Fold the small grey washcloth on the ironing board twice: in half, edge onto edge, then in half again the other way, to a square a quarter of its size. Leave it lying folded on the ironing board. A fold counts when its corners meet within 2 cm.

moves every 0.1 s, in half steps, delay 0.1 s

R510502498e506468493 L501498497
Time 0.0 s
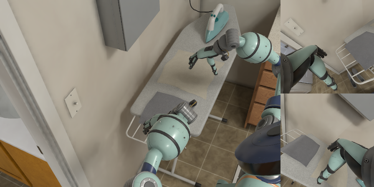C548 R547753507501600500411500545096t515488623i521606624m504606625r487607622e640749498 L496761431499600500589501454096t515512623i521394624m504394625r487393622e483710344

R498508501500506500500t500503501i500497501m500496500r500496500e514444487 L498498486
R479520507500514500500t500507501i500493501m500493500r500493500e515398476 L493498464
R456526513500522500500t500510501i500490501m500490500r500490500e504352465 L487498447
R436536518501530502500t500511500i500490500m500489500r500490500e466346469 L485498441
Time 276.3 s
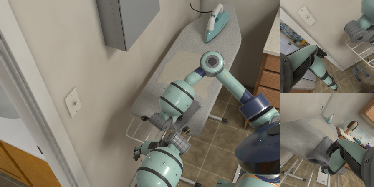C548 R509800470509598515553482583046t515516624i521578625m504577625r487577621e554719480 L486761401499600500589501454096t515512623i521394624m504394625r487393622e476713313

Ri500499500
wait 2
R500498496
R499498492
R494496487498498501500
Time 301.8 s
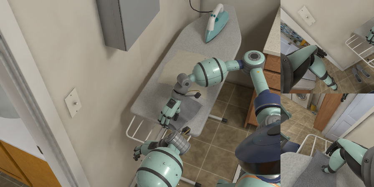C548 R509804472501600501429502430045t515519624i521579625m504579625r487580621e606746505 L486761401499600501589501454096t515512623i521394624m504394625r487393622e476713313

Rt500490500
Rt501490500
hold
hold
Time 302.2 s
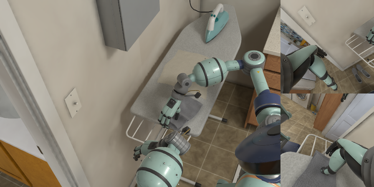C548 R509804472501600501429502430051t515513624i521579625m504579625r487580621e606746505 L486761401499600500589501454096t515512623i521394624m504394625r487393622e476713313

hold
R500504496504502494500
R497506493510502489500t501496500
R495506494515500485500
R498508495516500482500t501498500e438476493
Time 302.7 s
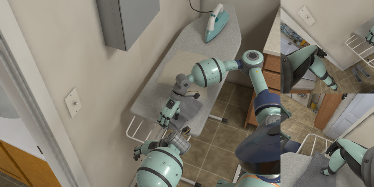C548 R509804472505600505429507430053t515511624i521579625m504580625r487580621e603745505 L486761401499600500589501454096t515512623i521394624m504394625r487393622e476713313

R500506496516500482500t501500500
R501504497513500485500
R504504498509500491500t501502500
hold
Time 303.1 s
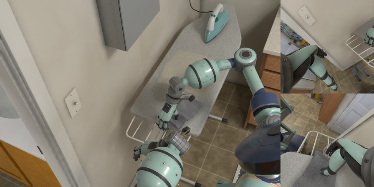C548 R508805472517597516431524432054t515510624i521579625m504580625r487580621e595740504 L486761401499600500589501454096t515512623i521394624m504394625r487393622e476713313

Rt500502501
Rt500502501
Rt500502500i500499500m500498500r500498500
Rt500505500i500495500m500495500r500495500
hold
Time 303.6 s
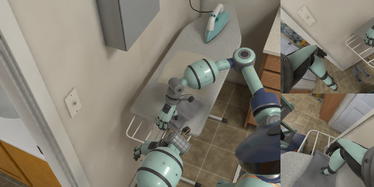C548 R509806472519597518431526432052t515512625i521579625m504580625r487580621e594740504 L486761401499600500589501454096t515512623i521394624m504394625r487393622e476713313

R504498500496500506500i500495500m500495500r500495500
R508496503493500510500t500505499i500496500m500495500r500495500
R509496505488500512500t500506499i500496500m500495500r500495500
R509496505487500515500i500496500m500495500r500495500
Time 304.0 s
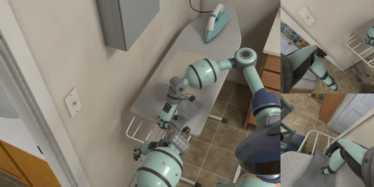C548 R509805472516597516430523432045t515513625i521574625m504574625r487574621e597741504 L486761401499600500589501454096t515512623i521394624m504394625r487393622e476713313

R510494507485500515500t501506500i500496500m500495500r501500500
R510494507485500515500i500496500m500495500r500499500
R510498507488500512500t501506500i500496500m500499499
R510498507491500510500t501506500i500496500r500501500
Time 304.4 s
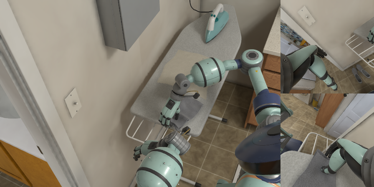C548 R510804473507600507429510430038t514517624i521569625m504570626r488571622e604745505 L486761401499600500589501454096t515512623i521394624m504394625r487393622e476713313

R509500505493500508500t500506500i500496500
R509502505494500505500t500505500i500495500
R509502505t500505500i500495500
R508502503t500505500i500495500
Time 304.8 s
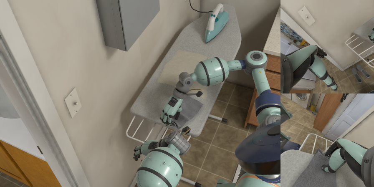C548 R511803474500600501429501430030t515522624i521564625m504569625r488572622e609747505 L486761401499600500589501454096t515512623i521394624m504394625r487393622e476713313

R506502504t500504500i500495500
R506504504t500504500i500495500
R505504502t500504500i500495500
Rt500504500i500494499
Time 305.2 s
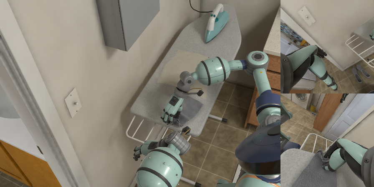C548 R512803475500600500429500430022t515527624i521559626m504569625r488573622e610747505 L486761401499600500589501454096t515512623i521394624m504394625r487393622e476713313

Rt500504500i500493499
Rt500505500i500493499
Ri500493499
Rt500502500
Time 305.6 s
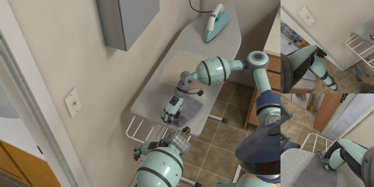C548 R512803475500600500429500430018t515529625i522556626m504569625r488573622e610747505 L486761401499600500589501454096t515512623i521394624m504394625r487393622e476713313

R504504500t501514496i498490496m500497499r500498500
R505500502t503527490i498483492m500493498r500497499
R505496502t504535485i497478490m500490497r500495499
R505494502t504528487i497481491m500493498r500496499
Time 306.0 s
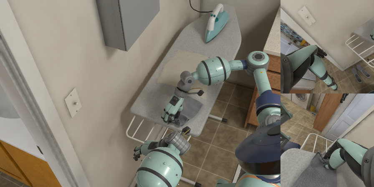C548 R512803475500600500429500430008t514535623i522551626m504566624r488571621e610747505 L486761401499600500589501454096t515512623i521394624m504394625r487393622e476713313

R505494502m500496499r500497500
R505494502t505523489i496480491m500497500r500497500
hold
Rt506524488i497478490m500497499r500497500
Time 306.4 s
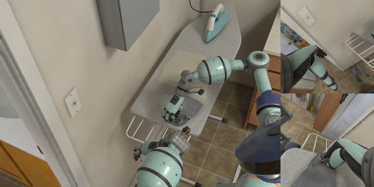C548 R513802476500600500429500430000t513541622i522552626m504560623r488567621e611747505 L486761401499600500589501454096t515512623i521394624m504394625r487393622e476713313

R502496499t506525488m500496499r500497500
Rt507526488i498477489
Ri498477489r500497500
hold
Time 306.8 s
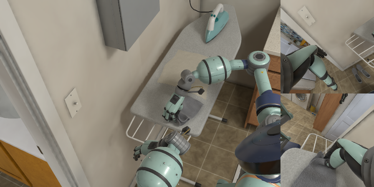C548 R513802476500600500429500430000t512541622i521551626m504558623r488563621e611747505 L486761401499600500589501454096t515512623i521394624m504394625r487393622e476713313

Rm501496499r500497499
Rr500497499
R504498498t507527487
R506490499m500496498r500499500
R508482503r500499500
R508476503
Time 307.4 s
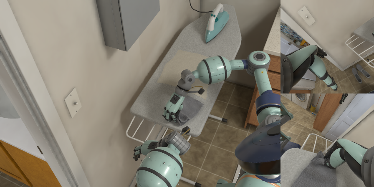C548 R513801476500600500429500430000t512541622i521552626m504558623r488559620e612747505 L486761401499600500589501454096t515512623i521394624m504394625r487393622e476713313

R508476503
R508478503r500499500
R508478503
R508476503
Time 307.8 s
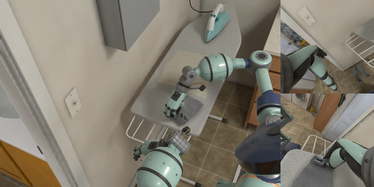C548 R514797477500600500429500430000t512541622i521552626m504558623r488558620e613746505 L486761401499600500589501454096t515512623i521394624m504394625r487393622e476713313

R506478504r500499500e485486500
R505486502
hold
Rr500499500
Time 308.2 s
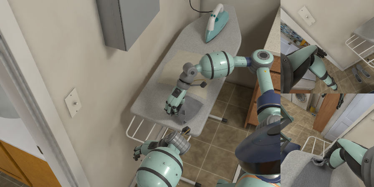C548 R515793478500600500429500430000t512541622i521552626m504558623r488557620e614745505 L486762401499600500589501454096t515512623i521394624m504394625r487393622e476713313

hold
R504496500498500501500
R511484510495500504500r500499500
R520474524493500508500
R530474533491500509500
